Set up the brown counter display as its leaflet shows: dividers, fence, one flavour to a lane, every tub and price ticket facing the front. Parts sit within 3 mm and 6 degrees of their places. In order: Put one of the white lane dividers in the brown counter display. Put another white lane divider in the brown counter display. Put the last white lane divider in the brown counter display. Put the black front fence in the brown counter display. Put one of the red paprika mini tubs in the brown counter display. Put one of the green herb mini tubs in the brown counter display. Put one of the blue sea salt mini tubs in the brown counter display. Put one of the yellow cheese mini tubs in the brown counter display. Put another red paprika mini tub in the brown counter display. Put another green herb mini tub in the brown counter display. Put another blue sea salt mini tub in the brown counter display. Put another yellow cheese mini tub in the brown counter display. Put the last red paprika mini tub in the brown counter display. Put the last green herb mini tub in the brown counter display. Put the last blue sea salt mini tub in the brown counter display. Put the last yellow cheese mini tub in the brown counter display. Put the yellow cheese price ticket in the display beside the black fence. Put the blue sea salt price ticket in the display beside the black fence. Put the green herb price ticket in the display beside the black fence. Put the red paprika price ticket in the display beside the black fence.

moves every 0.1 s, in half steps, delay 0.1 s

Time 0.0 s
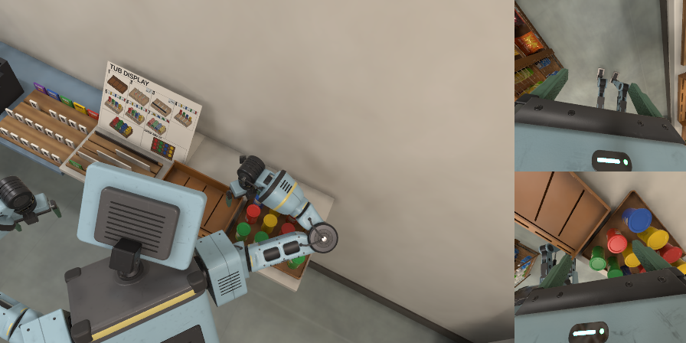C560 R536829400500600500590500544110e595793354 L369824366500600500590500543110e328803312

hold
R500494500e499490498 L500494500
R500478500e501476496 L500478500e501478498
R500462500e501466498 L499458498e503462497
R501450498502500501500e501466502 L501448498502500501500e506456498
R500452500e503462503 L502450499e505456497
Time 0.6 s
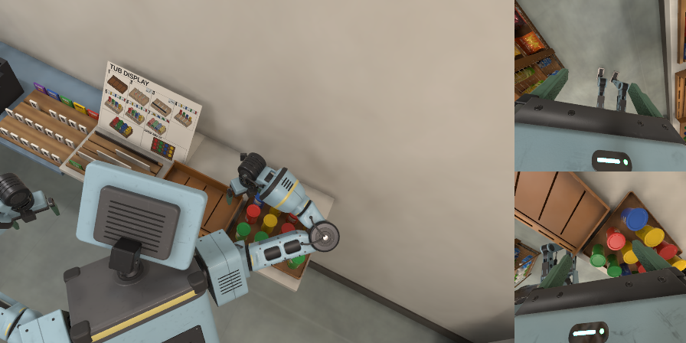C560 R536823400500600500590500544110e595789354 L369817366500600500590500543110e328799312

R500456500500500500500e501456504 L501458502500500500500e505456497
R501468502e501456504 L499470502e505462495
R499484502e501468502 L498488501498500499500e503476495
R498498501e499488502 L500500500
R500502500498500499500e499498502
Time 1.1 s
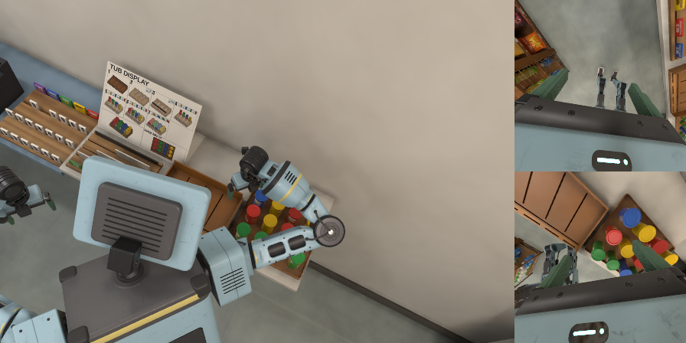C560 R536815400500600500590500544110e596778355 L369810366500600500590500544110e329788310

Re500498500
R500498500
hold
B501501496
B502502487
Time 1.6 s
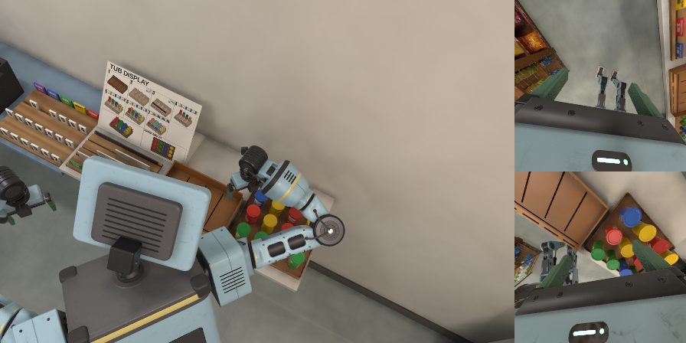C560 R536815400500600500590500544110e596778355 L369810366500600500590500544110e329789310

B504504475
B506506463
B508507452
B509509443
B511510435
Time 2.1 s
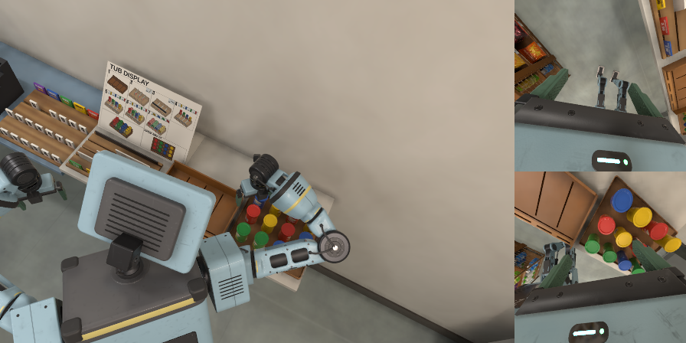C560 R547815391500600500595500530110e600778337 L377810381500600500596500530110e330789333

L500500500 B512511428
R500500500 B513511424
B513512422
B513512422
B513511423
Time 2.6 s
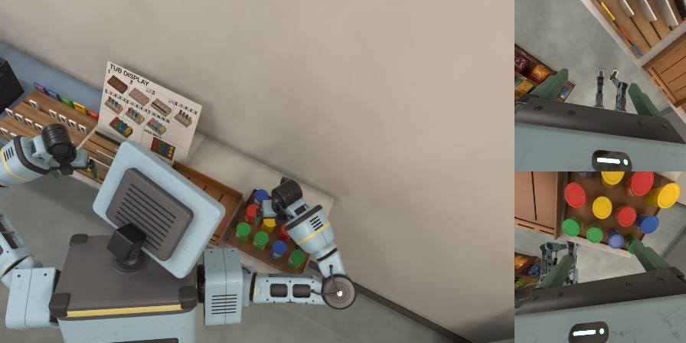C560 R564815369500600500600500503110e599778302 L398810407500600500600500502110e339789374

B513511426
B511510432
B510509438
B509508446
B507507457
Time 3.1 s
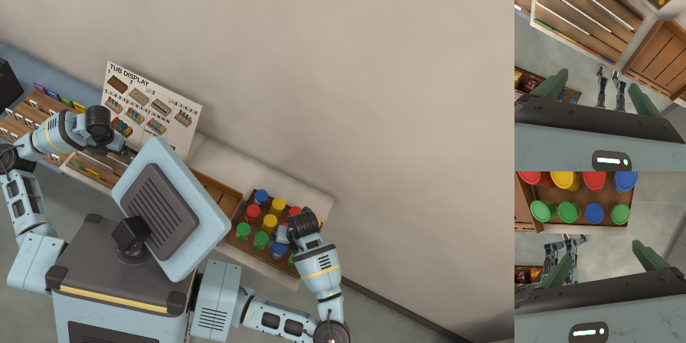C560 R572815348500600500598500480110e593778278 L420810423500600500598500479110e353789401

B505505468
L500500500 B503503480
B501502491
hold
hold
